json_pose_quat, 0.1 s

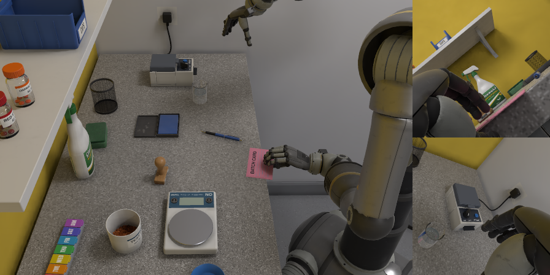R 596 44 273, 0 0 -100, 100 0 0, 81, tips 13 -10 103, 18 89 104, 3 89 105, -11 90 102, -24 88 86. L 336 169 4, 67 47 -58, -47 -33 -82, 23, tips 13 -22 104, 18 -57 105, 4 -58 105, -10 -58 102, -23 -60 92. Camera -151 940 863, 53 -54 -65, -71 -70 0
{"right": {"position": [0.596, 0.044, 0.273], "rotation": [0.000, 0.707, 0.707, 0.000], "gripper": 0.081, "thumb": [0.013, -0.010, 0.103], "index": [0.018, 0.089, 0.104], "middle": [0.003, 0.089, 0.105], "ring": [-0.011, 0.090, 0.102], "little": [-0.024, 0.088, 0.086]}, "left": {"position": [0.336, 0.169, 0.004], "rotation": [0.408, -0.789, 0.408, -0.213], "gripper": 0.023, "thumb": [0.013, -0.022, 0.104], "index": [0.018, -0.057, 0.105], "middle": [0.004, -0.058, 0.105], "ring": [-0.010, -0.058, 0.102], "little": [-0.023, -0.060, 0.092]}}

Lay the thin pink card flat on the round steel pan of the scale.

{"left": {"position": [0.338, 0.171, 0.004], "rotation": [0.429, -0.775, 0.407, -0.225], "gripper": 0.024, "thumb": [0.013, -0.021, 0.104], "middle": [0.004, -0.058, 0.106], "little": [-0.023, -0.059, 0.092]}}
